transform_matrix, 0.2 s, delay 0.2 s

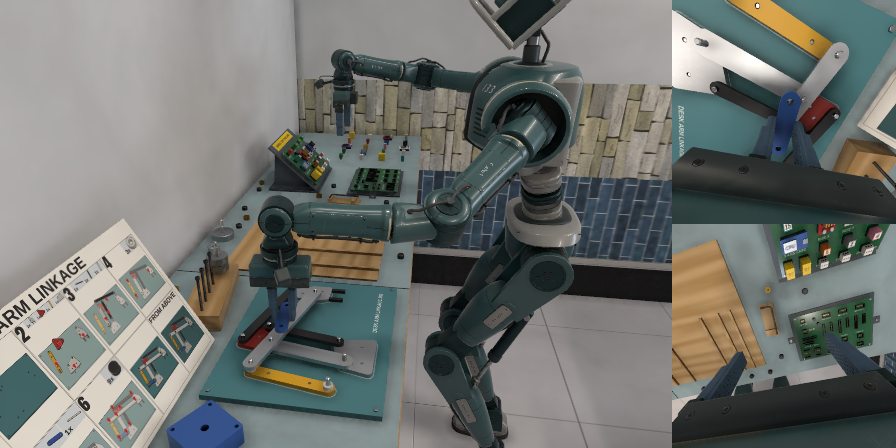R 538 -266 240, 0 0 -100, 0 -100 0, 110. L 497 548 75, 0 0 -100, 99 14 0, 23. Base. Camera 217 1341 652, 19 -89 -42, -98 -21 -1
right matrix: 1.000 0.000 -0.002 0.538 0.000 -1.000 0.000 -0.266 -0.002 0.000 -1.000 0.240; gripper: 0.110
left matrix: -0.139 0.990 -0.003 0.497 0.990 0.139 -0.004 0.548 -0.004 -0.004 -1.000 0.075; gripper: 0.023
base: 0.000 0.000 0.000

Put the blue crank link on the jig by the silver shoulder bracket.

right matrix: 1.000 0.000 0.000 0.537 0.000 -1.000 0.000 -0.266 0.000 0.000 -1.000 0.240
left matrix: -0.139 0.990 -0.005 0.496 0.990 0.139 -0.003 0.548 -0.002 -0.005 -1.000 0.075; gripper: 0.016
base: -0.004 0.010 0.171
